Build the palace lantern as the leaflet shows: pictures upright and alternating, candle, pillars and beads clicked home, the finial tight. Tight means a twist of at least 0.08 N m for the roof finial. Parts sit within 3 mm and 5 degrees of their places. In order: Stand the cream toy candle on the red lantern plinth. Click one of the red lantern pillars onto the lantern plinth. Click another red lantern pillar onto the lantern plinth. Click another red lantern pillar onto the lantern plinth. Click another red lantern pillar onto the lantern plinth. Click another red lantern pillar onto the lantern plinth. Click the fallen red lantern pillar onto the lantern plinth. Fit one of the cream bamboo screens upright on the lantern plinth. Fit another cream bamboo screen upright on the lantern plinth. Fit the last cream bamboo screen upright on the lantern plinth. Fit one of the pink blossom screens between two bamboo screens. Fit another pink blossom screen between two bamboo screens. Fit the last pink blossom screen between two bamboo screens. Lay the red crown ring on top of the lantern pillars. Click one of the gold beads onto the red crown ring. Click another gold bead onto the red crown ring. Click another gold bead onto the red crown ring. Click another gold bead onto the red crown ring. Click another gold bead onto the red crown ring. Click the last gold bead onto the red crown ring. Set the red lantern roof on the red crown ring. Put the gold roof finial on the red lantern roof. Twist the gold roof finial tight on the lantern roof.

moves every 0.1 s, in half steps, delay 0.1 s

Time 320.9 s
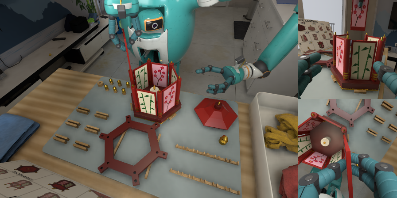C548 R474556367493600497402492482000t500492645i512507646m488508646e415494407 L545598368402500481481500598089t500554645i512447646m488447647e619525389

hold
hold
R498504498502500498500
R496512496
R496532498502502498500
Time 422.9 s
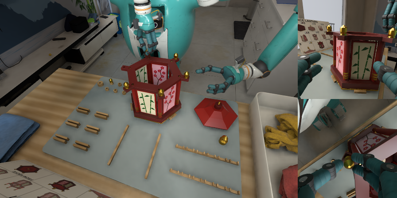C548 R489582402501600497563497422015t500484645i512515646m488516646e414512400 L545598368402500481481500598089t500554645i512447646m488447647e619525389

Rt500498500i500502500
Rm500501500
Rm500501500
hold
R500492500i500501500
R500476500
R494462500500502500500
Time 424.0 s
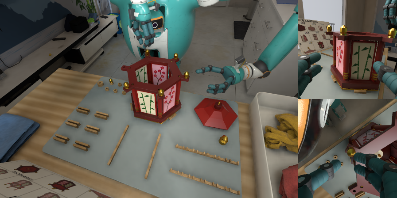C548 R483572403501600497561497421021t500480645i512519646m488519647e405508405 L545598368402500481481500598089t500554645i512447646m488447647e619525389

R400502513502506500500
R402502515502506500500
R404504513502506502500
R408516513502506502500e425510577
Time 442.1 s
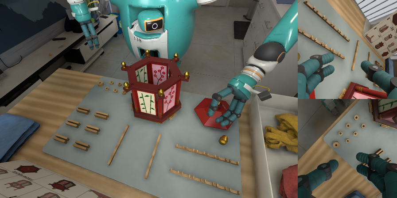C548 R434569400501600497550497414030t500476645i512523646m488523647e370512442 L544599324439562450431428495045t500532646i512469647m488470647e621517396

L516502506558442501500
L514496516554442499500
L516494524552440497500
L516490532550442495500
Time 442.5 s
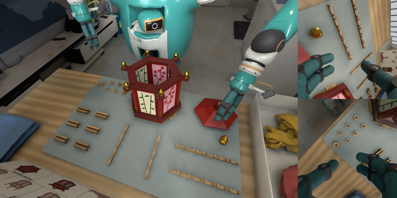C548 R434569400501600497550497414030t500476645i512523646m488523647e370512442 L549599327461583460450445434045t500532646i512469647m488470647e620516395

L516486538546446494500
L516484544542448492500
L516482546538452490500
L516480546534456490500
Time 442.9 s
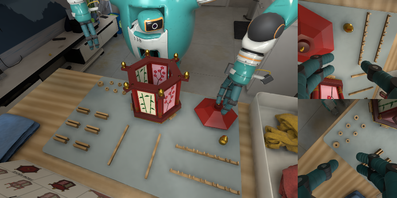C548 R434569400501600497550497414030t500476645i512523646m488523647e370512442 L553596336479595477480472406045t500532646i512469647m488470647e619514394

L514476544530460488500e498502496
L514476540526464488500
L514480538522468488500
L512476532518474488500
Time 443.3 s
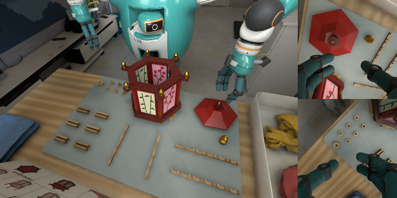C548 R434569400501600496551497414030t500476645i512523646m488523647e369513441 L556591346492599491505492401045t500532646i512469647m488470647e619514394

L510482528514480488500
L510486522512484490500
L508490516508488494500
L504494508504492496500
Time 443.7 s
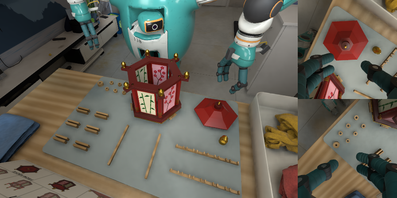C548 R433569400501600497550497414030t500476645i512523646m488523647e369513441 L559587351499600499518499402045t500532646i512469647m488470647e619513394

hold
hold
hold
L500518500t500498500i500502500m500502500
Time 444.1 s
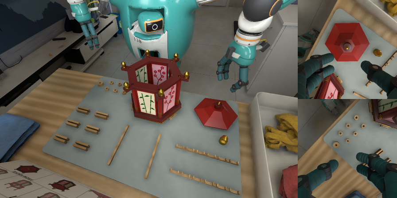C548 R434569400501600497550497414030t500476645i512523646m488523647e369513441 L559587351500600500519500402045t500532646i512469647m488470647e618513394

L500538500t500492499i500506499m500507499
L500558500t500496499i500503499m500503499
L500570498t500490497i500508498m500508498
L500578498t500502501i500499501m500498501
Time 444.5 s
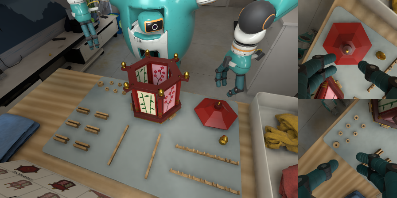C548 R434569400501600497550497414030t500476645i512523646m488523647e369513441 L559596351500600500519500402035t500527645i512473646m488474646e618514392

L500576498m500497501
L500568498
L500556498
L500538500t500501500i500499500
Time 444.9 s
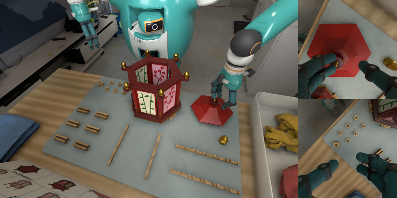C548 R434569400501600497550497414030t500476645i512523646m488523647e369513441 L558612351500600500519500402039t500528646i512473647m488472647e615517386

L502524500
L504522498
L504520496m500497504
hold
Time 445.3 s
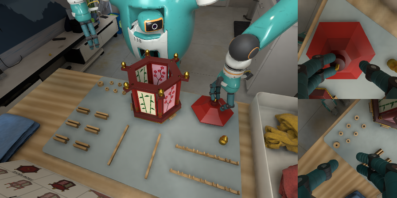C548 R433570401501600497550496414030t500476645i512523646m488523647e370513442 L558614351499600501519501402038t500529646i512472647m488474643e614518385

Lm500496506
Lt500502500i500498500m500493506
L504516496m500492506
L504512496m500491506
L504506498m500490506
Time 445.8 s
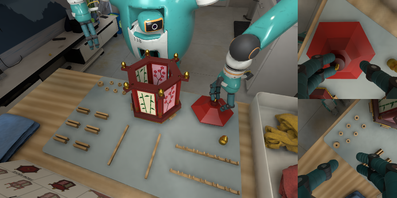C548 R433570400501600497550497414030t500476645i512523646m488523647e369513441 L558613351499600501519501402041t500530646i512471647m488474644e614519385

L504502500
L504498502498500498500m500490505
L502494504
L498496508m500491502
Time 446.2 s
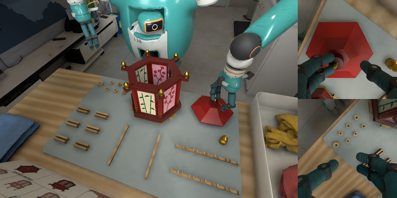C548 R433570400501600497550497414030t500476645i512523646m488523647e369513441 L558612351499600501519501402043t500531646i512470647m488470649e615518386

L494498510m500494500
L492498512m500503497
L492498512m500506497
L494500512m500506497
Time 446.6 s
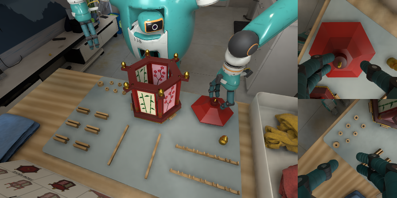C548 R434569400501600496551496414030t500476645i512523646m488523647e369513441 L557612353500600500519500402046t500531646i512470647m488466649e615518386

L494500510
L496500506
L498500504
hold
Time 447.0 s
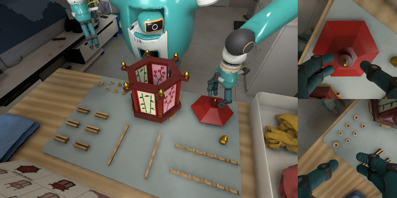C548 R434569400501600496550497414030t500476645i512523646m488523647e370513441 L556611355500600500519500402043t500531646i512470647m488470647e615518386

hold
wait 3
L498504500
L498508500e494496494
L498510500
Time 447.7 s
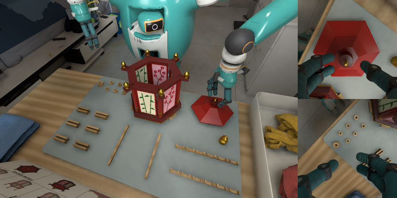C548 R434569400501600496550497414030t500476645i512523646m488523647e369513441 L556612355500600500519500402043t500531646i512470647m488470647e615518386

L500510500
L500514502
L500512500
L500512500
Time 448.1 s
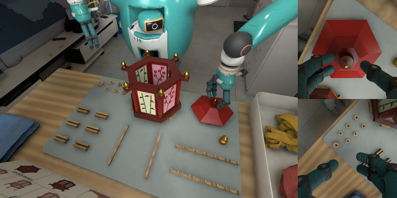C548 R434570400501600497550497414030t500476645i512523646m488523647e370512442 L556614355500600500519500402043t500531646i512470647m488470647e614518384

L500512500
L500510500
L500506500
L500504502
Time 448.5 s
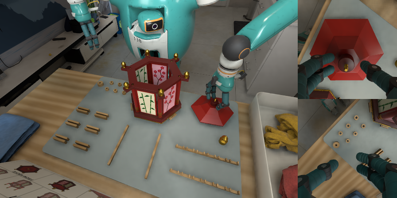C548 R434569400501600497550497414030t500476645i512523646m488523647e370512442 L556616355500600500519500402043t500531646i512470647m488470647e613519383

hold
hold
hold
Lt500494500i500506500m500505500
hold
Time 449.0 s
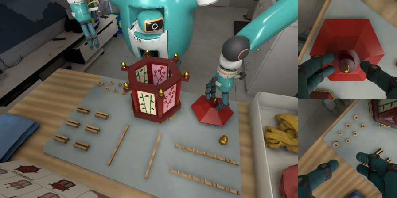C548 R434569400501600497550497414030t500476645i512523646m488523647e370512442 L556617355500600500519500402041t500530646i512471647m488471647e613519383

Lt500494500m500505500
Lt500494500i500506500m500505500
Lt500494500i500506500m500505500
Lt500494500i500506500m500505500
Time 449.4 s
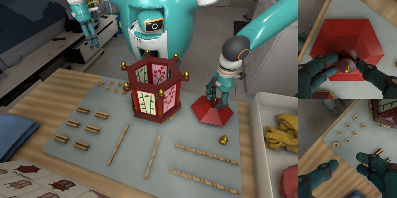C548 R434569400501600497550497414030t500476645i512523646m488523647e370512442 L556617355500600500519500402028t500523646i512478647m488477647e613519383

Lt500494500i500506500m500505500
Lt500500499i500501500m500505500
L500500500m500505500
Lt500497499i500503499m500501500
Lt500487496i500509497m500505498
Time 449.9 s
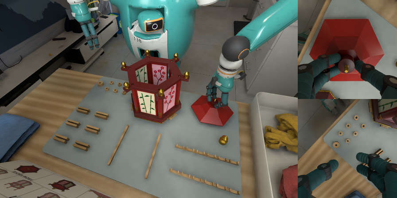C548 R434569400501600497550497414030t500476645i512523646m488523647e370512442 L556617355500600500519500402022t500521645i512481647m488482647e613519383

Lt500482494i500513496m500510496
Li500514495m500511495
L500498500m500511496
L502492500
L502482498
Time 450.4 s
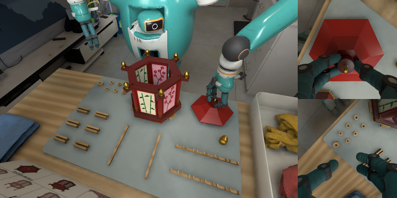C548 R434569400501600497550497414030t500476645i512523646m488523647e370512442 L556617355500600500519500402018t500518645i512482647m488483646e613519383

L504472498
L508462496
L510448494t500483493i500515495m500512496
L514436492t500481492i500517494m500514495
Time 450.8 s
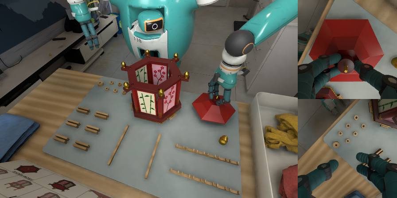C548 R434569400501600497550497414030t500476645i512523646m488523647e370512442 L557611355500600500519500402018t500518645i512482647m488483646e615517386

L518428490t500479491i500518493m500515494
L520424490m500516494
L518422490
L516422490
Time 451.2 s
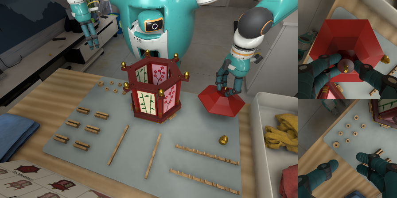C548 R434569400501600497550497414030t500476645i512523646m488523647e370512442 L560596353500600500519500402018t500517645i512482647m488483646e619515393

L510420492
L506420494
L498422498
L490420498500502500500
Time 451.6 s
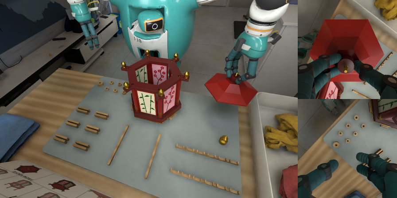C548 R434569400501600497550497414030t500476645i512523646m488523647e370512442 L563577351500600500519500402018t500517645i512482647m488483646e621512398

L486420500
L484422502
L480428504
L472438504500502498500
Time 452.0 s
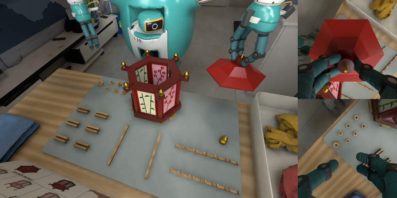C548 R434569400501600497550497414030t500476645i512523646m488523647e370512442 L560560351500600500518500402017t500517645i512482647m488483646e619510396

L458454510
L444470515e472476472
L434486519502502500500
L428494523
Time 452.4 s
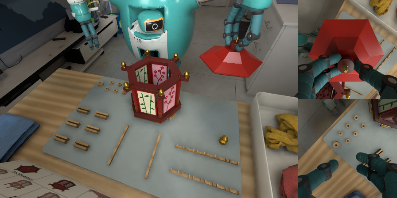C548 R434570400501600497551497414030t500476645i512523646m488523647e370513441 L550551354501600500517500401017t500517645i512482647m488483646e612505389

L424498525
L422500525
L420500523500502502500e448472465
L422500521
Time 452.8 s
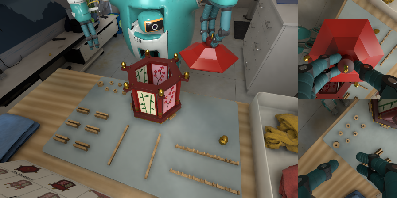C548 R434569400501600497550497414030t500476645i512523646m488523647e370513441 L534551359501600500516500401017t500517645i512482647m488483646e602500381

L422498523
L422498523500502500500
L422500523
L420500523500502502500
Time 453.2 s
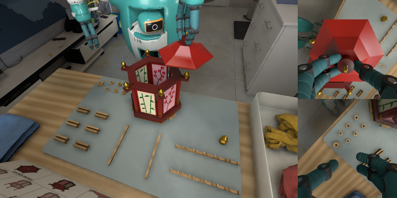C548 R434569400501600497551497414030t500476645i512523646m488523647e369513441 L519551363501600500515500401017t500517645i512482647m488483646e592496375

L422500523
L428502523e432480483
L442508519500502500500
L454514514
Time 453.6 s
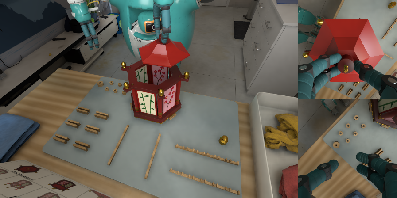C548 R434569400501600497550497414030t500476645i512523646m488523647e369513441 L502551368501600500514500401017t500517645i512482647m488483646e577492370

L472522508
L486528504
L496532502
L500534500
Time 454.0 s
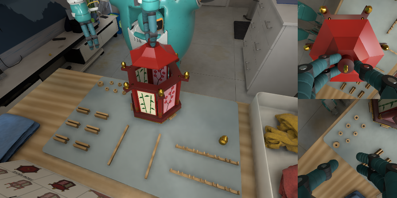C548 R433570400501600497550497414030t500476645i512523646m488523647e370513441 L495555370501600500513500401017t500517645i512482647m488483646e569492367

L500530500
L500524500
L500514502
L502508500
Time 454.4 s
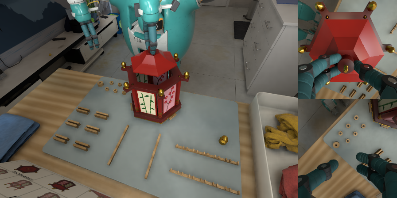C548 R434569400501600497550497414030t500476645i512523646m488523647e370513441 L495562370500600500513500401017t500517645i512482647m488483646e569495365

hold
L500500500
hold
hold
L500500500
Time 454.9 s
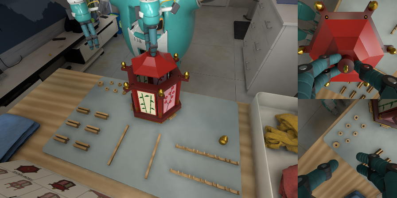C548 R434569400501600497550497414030t500476645i512523646m488523647e370513441 L495563370500600500513500401017t500517645i512482647m488483646e569495365

L500502500
L500506500
L500510500502500500500
L498510500
L498510500502500498500
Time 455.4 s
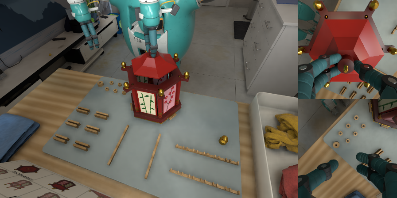C548 R434569400501600497550497414030t500476645i512523646m488523647e370513441 L495565370500600501513501401017t500517645i512482647m488483646e569496365

L500512500
L500512500
L500510500
L500508500
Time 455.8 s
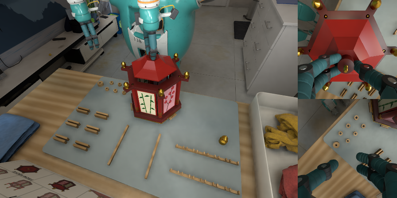C548 R434569400501600497550497414030t500476645i512523646m488523647e370513441 L495567370501600501513501401017t500517645i512482647m488483646e568497364

L500508500
hold
L500502500
hold
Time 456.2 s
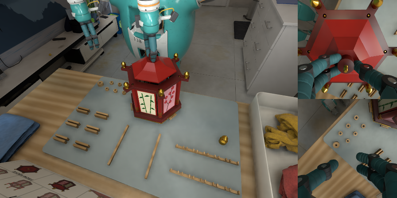C548 R434569400501600497550497414030t500476645i512523646m488523647e370513441 L495569370501600501513501401017t500517645i512482647m488483646e568498364

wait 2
L500500502
L500502502e500492504
L500504500
L500504500
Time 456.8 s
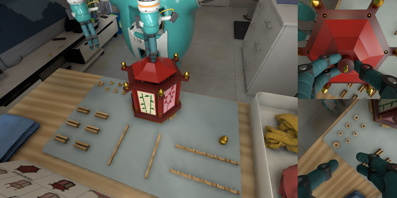C548 R434569400501600496550496414030t500476645i512523646m488523647e370512442 L495569370501600501513501401017t500517645i512482647m488483646e567497364

L502506500
hold
L500502500
L500504500
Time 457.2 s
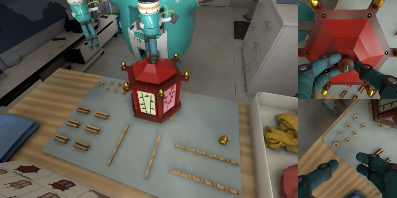C548 R434569400501600497550497414030t500476645i512523646m488523647e370513442 L495570370501600501513501401017t500517645i512482647m488483646e567497364

L500506500
L500504502i500519493m500517493
L498504502
L500504500
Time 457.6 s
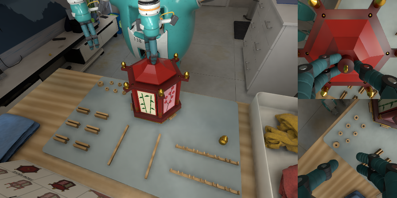C548 R434569400501600497550497414030t500476645i512523646m488523647e370513442 L495571371501600501513501401017t500517645i512482647m488483646e567498364

L500504500
L500504500
L500506500
L502506502
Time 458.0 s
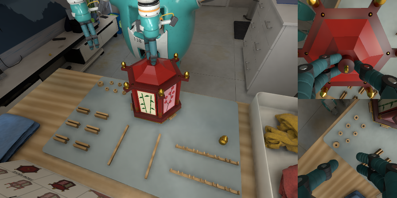C548 R434569400501600497550497414030t500476645i512523646m488523647e370512442 L495572370501600501513501401017t500517645i512483647m488483646e567498363

L500498500
L500494500
L500496500
hold
